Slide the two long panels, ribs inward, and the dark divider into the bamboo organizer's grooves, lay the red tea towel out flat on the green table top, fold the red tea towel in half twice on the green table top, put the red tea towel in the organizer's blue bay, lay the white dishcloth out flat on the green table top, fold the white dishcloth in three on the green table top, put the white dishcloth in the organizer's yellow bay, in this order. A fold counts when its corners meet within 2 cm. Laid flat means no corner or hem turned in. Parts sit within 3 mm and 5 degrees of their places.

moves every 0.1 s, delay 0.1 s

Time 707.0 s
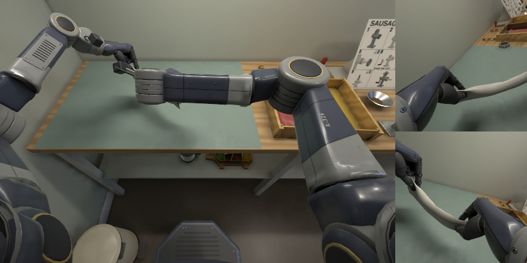C555 R471596360483594530541479589000t514534624i517547624m506545563r490543556l478542551e547553316 L436595391530595496444514419000t515462626i517449625m506455562r490457556l478459551e395558297 E500555

L501498499
R501499499
hold
hold
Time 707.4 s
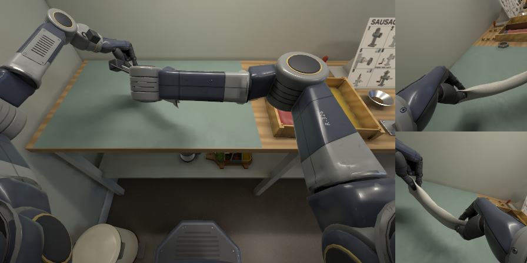C555 R471595360483594530541479589000t514534624i517547624m506545563r490543556l478542551e546551316 L436594392530595495443514419000t515462626i517449625m506455562r490457556l478459551e395557298 E500555

hold
R502499499 L502499498
hold
R502499499
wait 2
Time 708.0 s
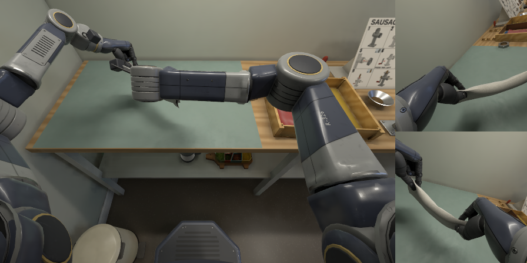C555 R471595360483594530541479589000t514534624i517547624m506545563r490543556l478542551e547551316 L436594391530595495443514419000t515462626i517449625m506455562r490457556l478459551e395557298 E500555

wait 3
B501499498
B504496490
B508491480
B512486469
L505500501 B516482459
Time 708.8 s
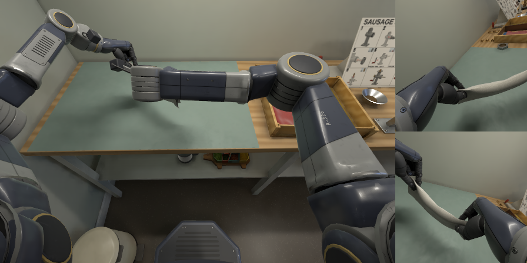C555 R472595360484594530541479589000t514534624i517547624m506545563r490543556l478542551e548551317 L437594392531595496443514419000t515462626i517449625m506455562r490457556l478459551e397557299 E500555

B520478451
B522475443
B524472436
B526469430
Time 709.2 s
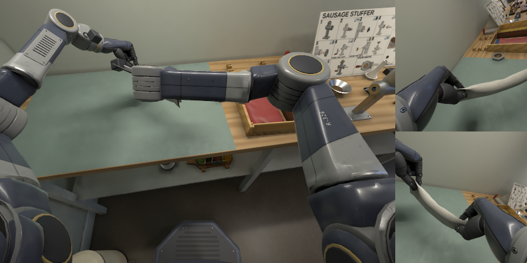C555 R472595360483594530541479589000t514534624i517547624m506545563r490543556l478542551e548551316 L436594392530595495443514419000t515462626i517449625m506455562r490457556l478459551e396557298 E500555

B528467427
B529465424
B529465422
B529465423
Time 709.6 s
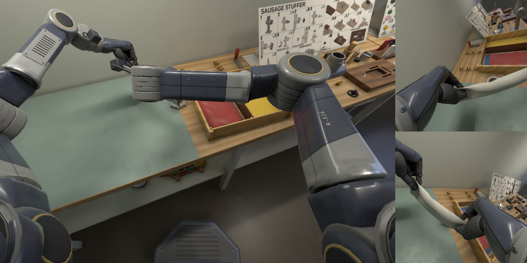C555 R472595360483594530541479589000t514534624i517547624m506545563r490543556l478542551e552551316 L436594391530595495443514419000t515462626i517449625m506455562r490457556l478459551e400557302 E500555

B528466425
B527468428
B525470433
B523473439
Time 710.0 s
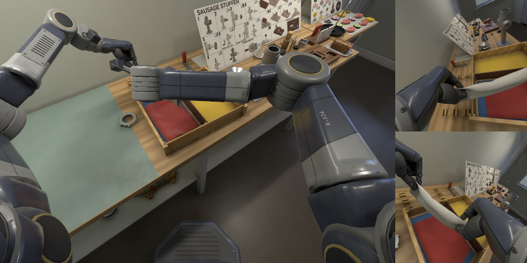C555 R471595360483594530541479589000t514534624i517547624m506545563r490543556l478542551e550551316 L436594391530595495443514419000t515462626i517449625m506455562r490457556l478459551e398557301 E500555

B521476446
B518480454
B514484464
B510489474
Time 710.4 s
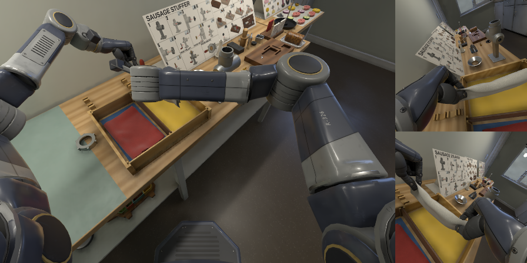C555 R471595360483594530541479589000t514534624i517547624m506545563r490543556l478542551e548551315 L436594391530595495443514419000t515462626i517449625m506455562r490457556l478459551e396557299 E500555

B506493484
hold
hold
hold
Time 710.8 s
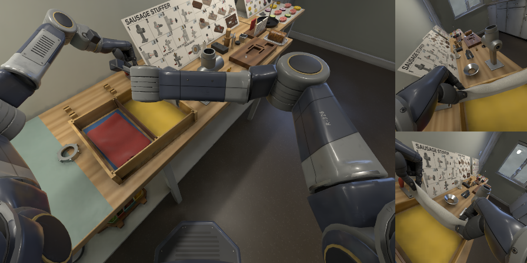C555 R471595360483594530541479589000t514534624i517547624m506545563r490543556l478542551e546551316 L436594391530595495443514419000t515462626i517449625m506455562r490457556l478459551e394557297 E500555

hold
hold
hold
hold
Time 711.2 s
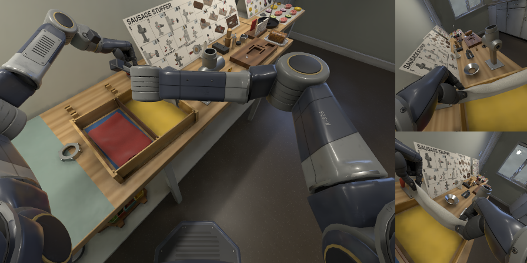C555 R471595360483594530541479589000t514534624i517547624m506545563r490543556l478542551e547551316 L436594392530595495443514419000t515462626i517449625m506455562r490457556l478459551e395557298 E500555

hold
L501499498
hold
hold
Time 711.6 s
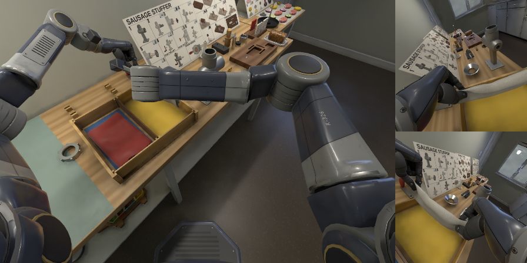C555 R471595360483594530541479589000t514534624i517547624m506545563r490543556l478542551e547551316 L436594392530595495443514419000t515462626i517449625m506455562r490457556l478459551e395557298 E500555

hold
hold
hold
R502502498501500500500 L501501499501500499500
R502506498502500499500 L502505499503500499500
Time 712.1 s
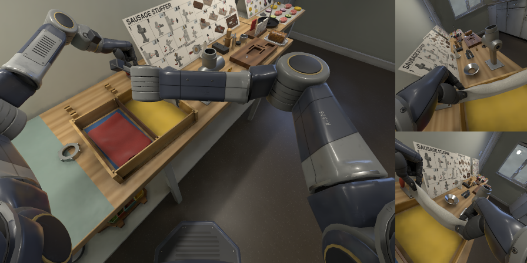C555 R471595360483594530541479589000t514534624i517547624m506545563r490543556l478542551e547551316 L436594392530595496443514419000t515462626i517449625m506455562r490457556l478459551e395557298 E500555

R503511499503501498500 L503511498505500498500
R503515499505501497500 L504515498506500496500
R503518499506501497500 L504518499507501495500
R503519499506501497500 L504519499508501495500
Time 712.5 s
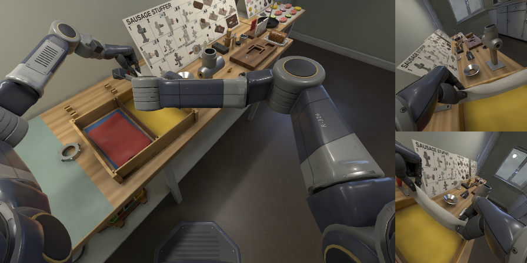C555 R472601360487593536541472587000t514534624i517547624m506545563r490543556l478542551e545555316 L437600392535594502444523420000t515462626i517449625m506455562r490457556l478459551e393565295 E500555

R504518499505501497500e493508499 L504519499508500495500
R504518498505501497500 L503518499508500496500
R502517497505501497500 L503517500507500497500
R501516498504501497500 L503517499505500497500
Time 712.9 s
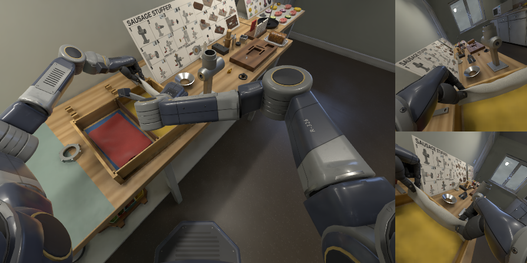C555 R473610360492590543540463584000t514534624i517547624m506545563r490543556l478542551e543560316 L439610393541590513445536424000t515462626i517449626m506455562r490457556l478459551e393577291 E500555

R502514499504500498500e493506499 L501514499504500498500
R502513499503500498500 L500513499504499499500
R501512499503500498500 L501512499504499499500e502511498
R501511499503500498500 L502510499503500498500
